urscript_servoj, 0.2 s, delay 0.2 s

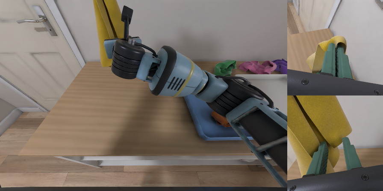R joints 116 5 -71 97 3 -79 68, 656 87 1005, 96 23 -12, 24 -97 0, 27. L joints 162 -3 -91 50 57 -115 93, 645 111 1187, 55 65 -52, 82 -56 16, 2. Torso joints 250. Base. Head 0 49. Camera 239 0 1147, 66 0 -75, 0 -100 0
servoj([2.0193, 0.0861, -1.2353, 1.6966, 0.0481, -1.3719, 1.1955]) # right
rq_move(192) # right
servoj([2.8289, -0.0541, -1.5915, 0.8813, 0.9925, -2.0130, 1.6219]) # left
rq_move(249) # left
set_torso([0.250])
set_base([0.000, 0.000, 0.0000])
set_head([0.0000, 0.8486])

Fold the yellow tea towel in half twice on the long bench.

servoj([2.8290, -0.0544, -1.5915, 0.8810, 0.9922, -2.0132, 1.6230]) # left
rq_move(252) # left
set_head([-0.0011, 0.8484])
